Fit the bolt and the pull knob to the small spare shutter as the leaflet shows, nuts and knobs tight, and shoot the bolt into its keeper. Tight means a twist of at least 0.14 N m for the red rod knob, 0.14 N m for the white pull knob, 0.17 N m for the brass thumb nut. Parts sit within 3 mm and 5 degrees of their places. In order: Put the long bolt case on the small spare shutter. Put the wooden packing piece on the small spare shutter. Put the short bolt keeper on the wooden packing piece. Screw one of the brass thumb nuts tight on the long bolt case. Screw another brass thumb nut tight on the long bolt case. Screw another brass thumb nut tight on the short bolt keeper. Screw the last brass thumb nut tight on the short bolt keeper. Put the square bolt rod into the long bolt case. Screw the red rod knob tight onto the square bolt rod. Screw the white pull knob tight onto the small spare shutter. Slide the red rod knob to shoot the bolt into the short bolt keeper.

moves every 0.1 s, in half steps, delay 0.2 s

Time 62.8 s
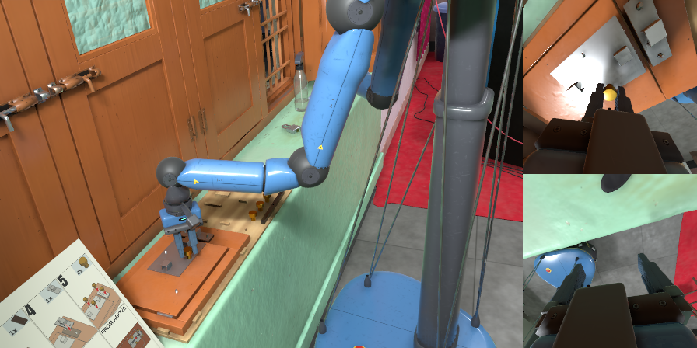C528 R555668684500600500547500588094e582630612 L432684494500600500599500513024e512629495

L498500499500620500500
L498500499500620500500
L498500499500612500500
L499500502502574501500
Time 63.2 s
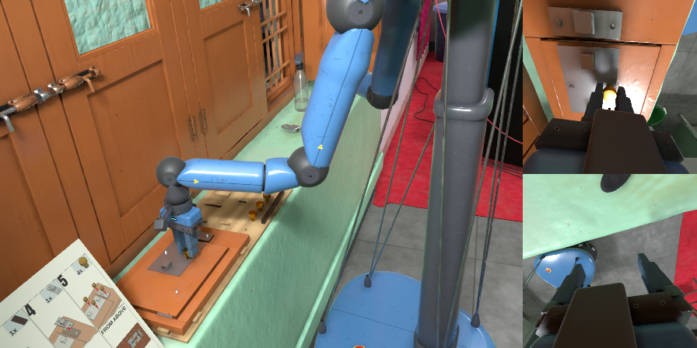C528 R555668684500600500547500588094e582630612 L433684494500600500572500431024e512629495

L499500502502532501500
hold
L500500500500502500500
hold
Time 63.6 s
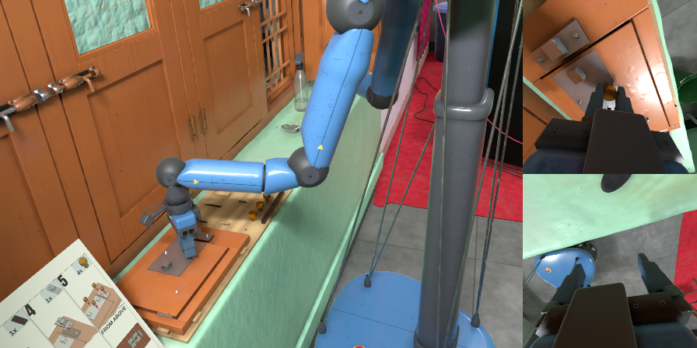C528 R555668684500600500547500588094e582630612 L433684494500600500545500411023e512629495

hold
L499500502500508500500
L499500502500512500500
L499500502500510500500
hold
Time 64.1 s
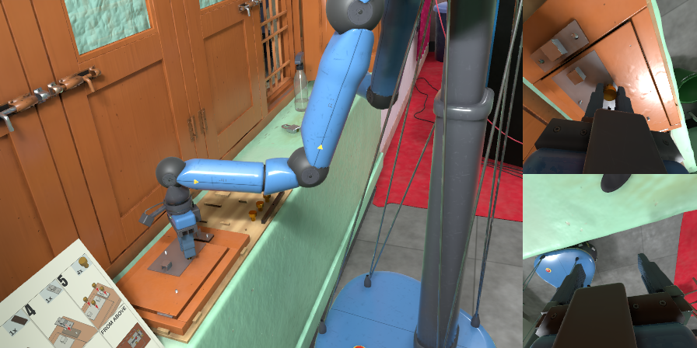C528 R555668684500600500547500588094e582630612 L433684494500600500542500409023e512629495

hold
L498500499500506500500
L498500499500512500500
L499500502502510501500
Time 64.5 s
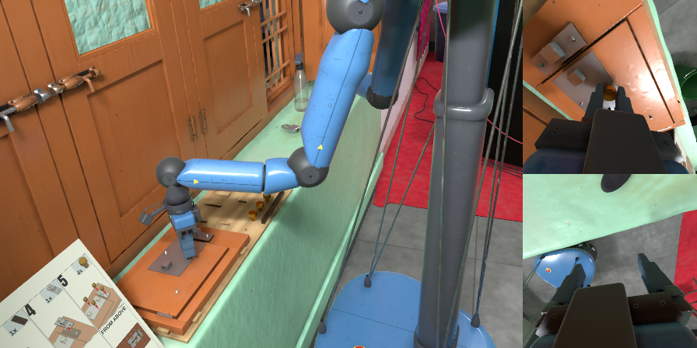C528 R555668684500600500547500588094e582630612 L433684494500600500539500408023e512629495

L499500502
L499500502500502500500
hold
L499500502500502500500
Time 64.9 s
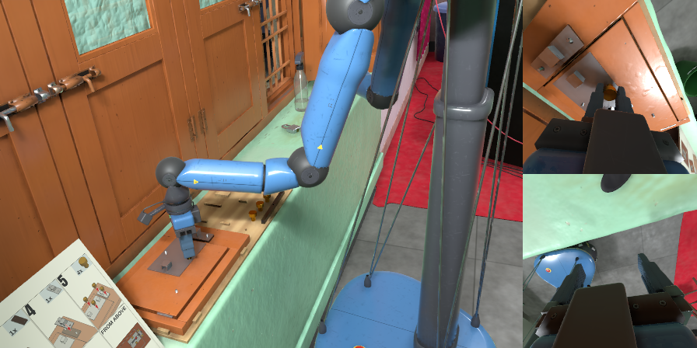C528 R555668684500600500547500588094e582630612 L433684494500600500534500406023e512629495

L499500502500508500500
L499502502500514500500
hold
hold
L499502502502502501514
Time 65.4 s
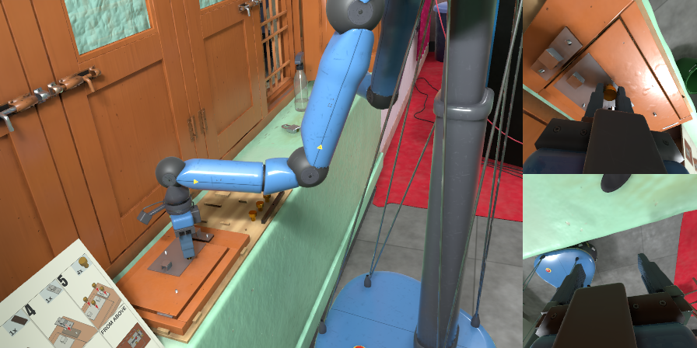C528 R555668684500600500547500588094e582630612 L433684494501600500529500404023e512629495

L499502502502502501509
hold
hold
L500500500
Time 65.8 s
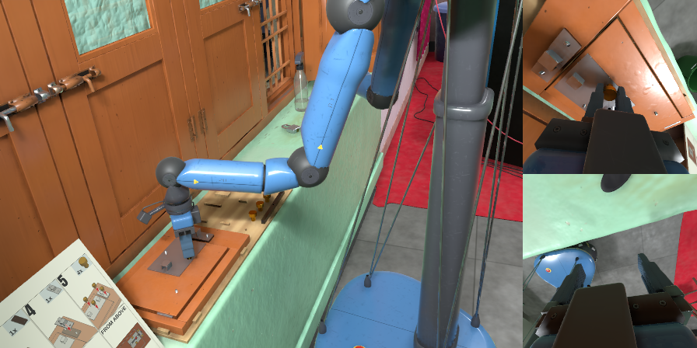C528 R555668684500600500547500588094e582630612 L432684494500600500528500404037e512629495

hold
hold
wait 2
L500484500
L502470501500496500505
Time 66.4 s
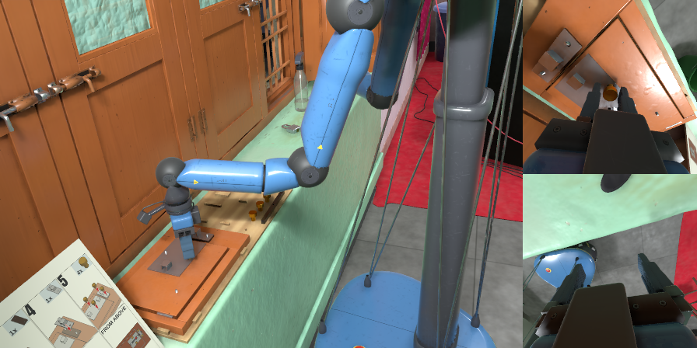C528 R555668684500600500547500588094e582630612 L432684494500600501528500404032e512629495

L514464517500482500500
L533466539498462499500
L550476559498436499500
L561488575500416500500
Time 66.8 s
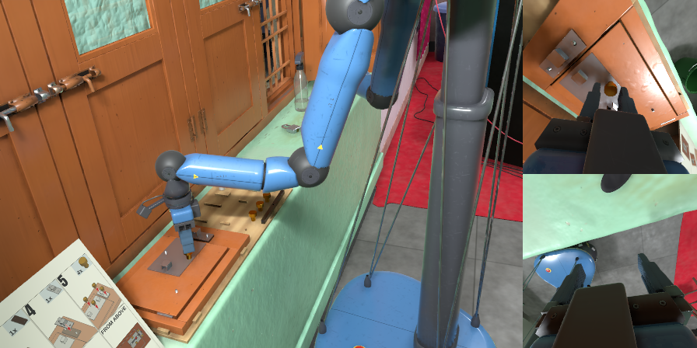C528 R555668684500600500547500588094e582630612 L435678497500600500537500407037e515630496

L561498575500408500500
L555504570501406498500
L552508566503406499500
L552512566500404500500
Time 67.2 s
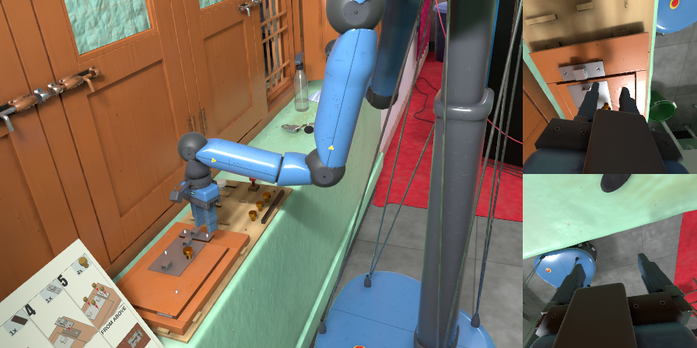C528 R555668684500600500547500588094e582630612 L447676512500600499585500447037e525632498

L552512565500404500500
L554512565502406501500
L557518569503408499500
L559524574501412498500
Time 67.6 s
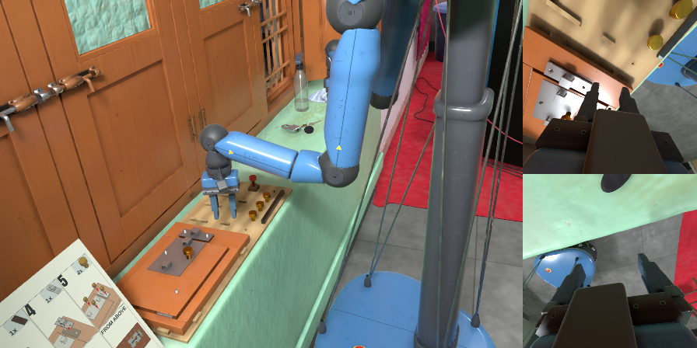C528 R555668684500600500547500588094e582630612 L459678527500600499599501516037e533633498

L555526568501424498500
L543528552502446501500
L526524531502470501500
L510512513503488499500
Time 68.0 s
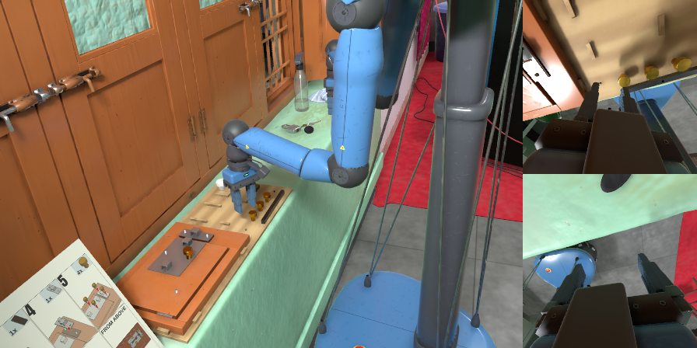C528 R555668684500600500547500588094e582630612 L471683542500600499572501570037e537633497

hold
L500500500
L500500500500500500500
hold
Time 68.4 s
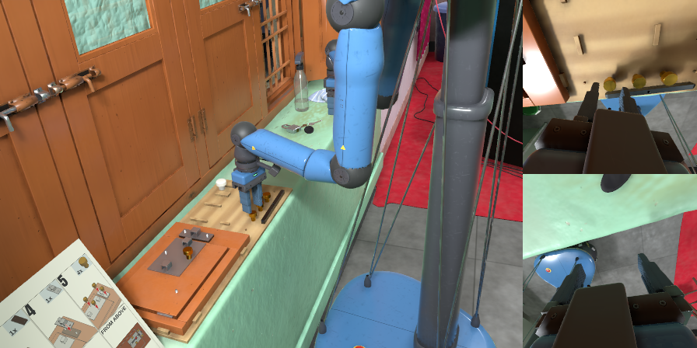C528 R555668684500600500547500588094e582630612 L473686544500600500565500576037e537633497

L500504500
L499514502
L499522502
L499522502
L500518500
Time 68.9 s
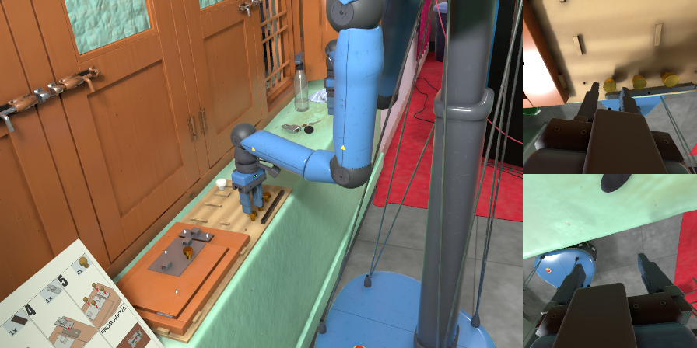C528 R555668684500600500547500588094e582630612 L473688544500600500565500576037e537633497

L500512500
L501508498
hold
hold
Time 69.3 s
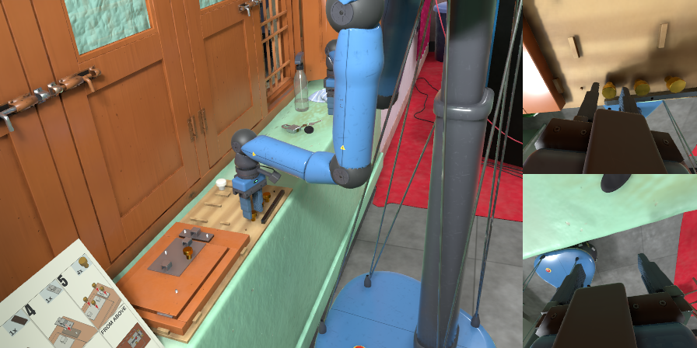C528 R555668684500600500547500588094e582630612 L473692545500600500565500576037e537633497

L500500500500500500462
hold
hold
L500498500
hold
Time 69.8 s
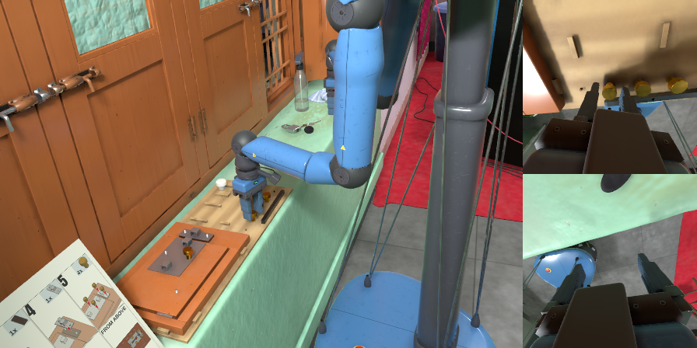C528 R555668684500600500547500588094e582630612 L473692544500600500565500576029e537633497

hold
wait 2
L498484499
L495468498500498500500
L480460485500480500500
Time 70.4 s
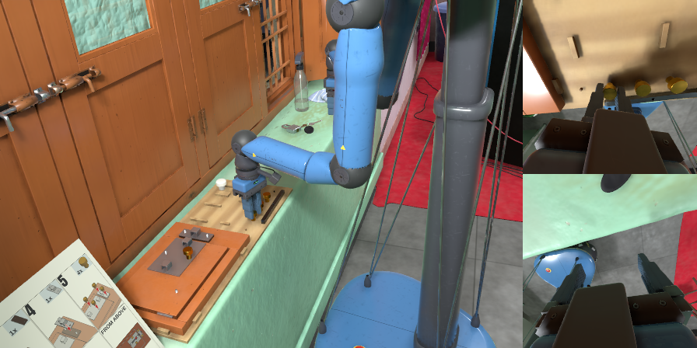C528 R555668684500600500547500588094e582630612 L473692544500600500565500576023e537633497

L463458471500460500500
L441462455500434500500
L425468443498412499500
L423476442498402499500
